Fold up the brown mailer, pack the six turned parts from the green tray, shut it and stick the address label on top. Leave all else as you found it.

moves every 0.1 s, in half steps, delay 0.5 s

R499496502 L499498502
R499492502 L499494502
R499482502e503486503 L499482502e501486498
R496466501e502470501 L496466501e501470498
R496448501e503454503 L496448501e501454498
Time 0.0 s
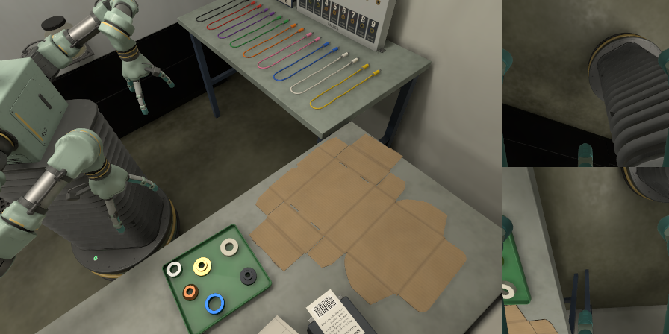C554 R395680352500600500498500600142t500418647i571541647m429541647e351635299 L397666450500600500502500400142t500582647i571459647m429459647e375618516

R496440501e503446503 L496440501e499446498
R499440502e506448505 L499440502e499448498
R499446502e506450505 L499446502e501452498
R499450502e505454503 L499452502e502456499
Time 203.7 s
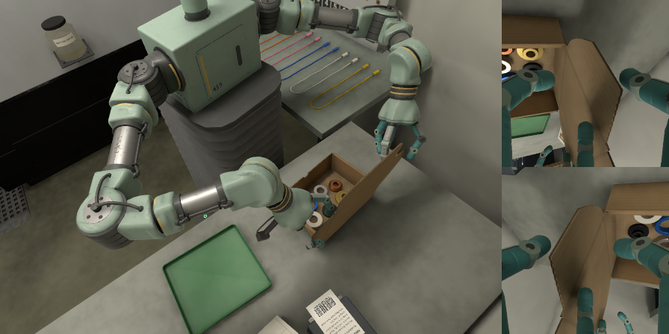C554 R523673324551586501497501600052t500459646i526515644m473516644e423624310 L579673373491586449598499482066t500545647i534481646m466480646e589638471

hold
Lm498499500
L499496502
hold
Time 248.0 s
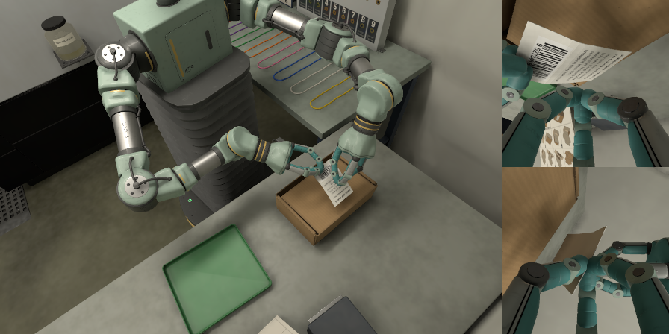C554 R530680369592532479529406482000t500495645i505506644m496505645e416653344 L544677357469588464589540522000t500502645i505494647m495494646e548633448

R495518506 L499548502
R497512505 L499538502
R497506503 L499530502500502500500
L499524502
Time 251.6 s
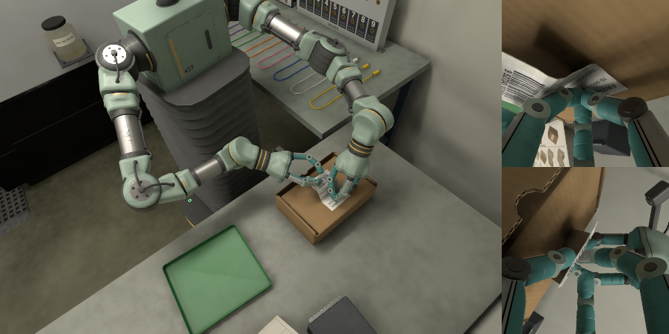C554 R530690369592533480530406482022t500481647i516509646m484510646e415660347 L544698357468588464589541521000t500502645i505494647m495494646e544644447

R476492530501500498500
R468490533e488508502 Lt500471476
R460488535t500504498
R452484529t500505497
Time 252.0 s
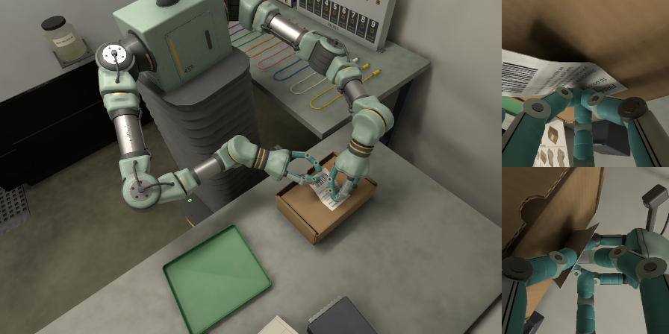C554 R528690371592533480530406482022t500480648i516509646m484510646e414660347 L544698357468588464589541521000t500502645i505494647m495494646e545644447

R439476504t500502499 L499504504
R424464477t500499500
R411454456e405446468
R407450449e397432468
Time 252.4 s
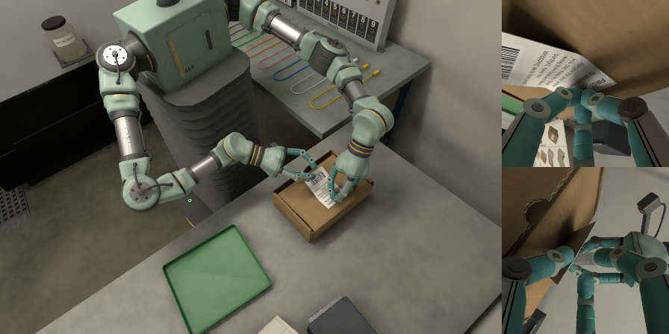C554 R525689375592532479529406482023t500478648i516509646m484510646e413662348 L544698357468588464589541521000t500502645i505494647m495494646e545644447

R419456453
R437464465
R463476480
R483488493
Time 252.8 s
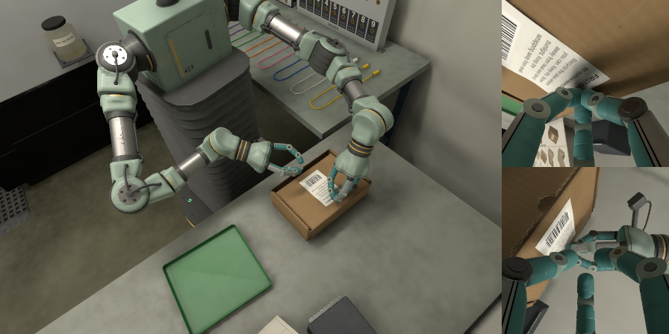C554 R514685376592532480529406482021t500482646i516509646m484510646e404661346 L544697357468588464589541521000t500502645i505494647m495494646e545644447

hold
R501498502
hold
hold
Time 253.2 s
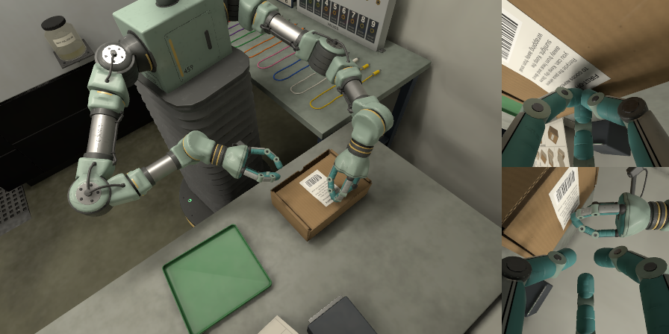C554 R499678367593532480529406482021t500481646i516509646m484510646e387650341 L544697357468588464589541521000t500502645i505494647m495494646e545644447

L499496504
L499488504
L493480512
L484474524
L475480541
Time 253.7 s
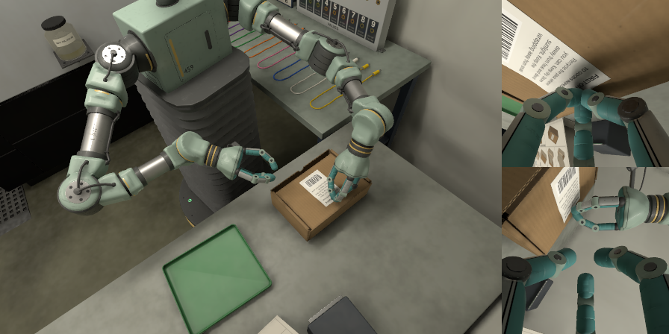C554 R497676366593532480529406482021t500481646i516509646m484510646e384649341 L544697357468588464589541521000t500502645i505494647m495494646e545644447

L467490552
L466498554
L467504550
L477510536
